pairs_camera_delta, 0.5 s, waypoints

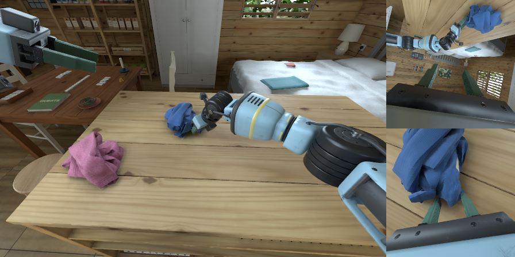R 26 -1 662, -28 37 89, 82 -38 42, 48. L -219 -144 310, 84 9 54, -38 -62 69, 60. Base. Head 3 42. Camera 1292, 0 -74 -67

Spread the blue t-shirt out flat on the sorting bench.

R: grip=-2 | L: position x=+0 y=+0 z=+0 rotation rx=+0.0 ry=+0.0 rz=+0.1 | base forward=+0 left=+0 turn_left=+0.0 | head pan=+0.0 tilt=+0.1
